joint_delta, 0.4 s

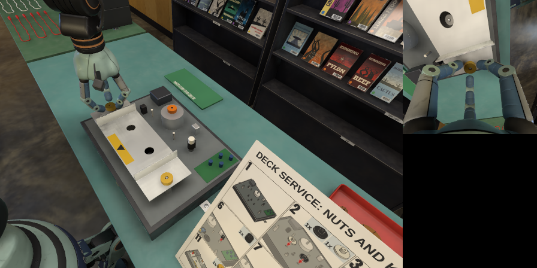R joints -32 -4 125 -8 49 -91, 279 176 918, 0 0 -100, -62 79 0, 31, tips 0 -24 147, 21 11 147, -20 12 147. Torso joints 155. Base. Camera 138 -286 1295, 49 45 -75, 72 -69 6

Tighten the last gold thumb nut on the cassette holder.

R500502501500497176501t500501500i500500500m500500500 B500500500
